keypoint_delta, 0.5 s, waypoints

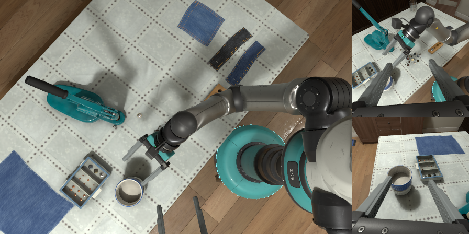R -115 886 -57, -61 58 -54, -63 6 77, 80. L 9 738 -137, -16 63 76, 97 -3 23, 80. Camera 1805, 0 99 11, 100 0 0

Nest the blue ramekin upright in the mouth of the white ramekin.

done
